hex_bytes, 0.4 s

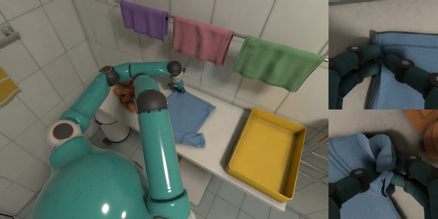R -103 790 615, 3 99 14, -42 -11 90, 7, tips 0 -11 142, 12 13 144, -12 12 144. L 58 791 747, 11 95 31, 78 11 -62, 3, tips 0 9 142, 12 -11 144, -12 -12 144. Base. Camera 1667, -2 79 61, 100 2 0

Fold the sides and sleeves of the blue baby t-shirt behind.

800800800800800800FFF8008377F78007B87F68007CC7F6800800800800800800F6880082E8148007F680C8007F080C800800800
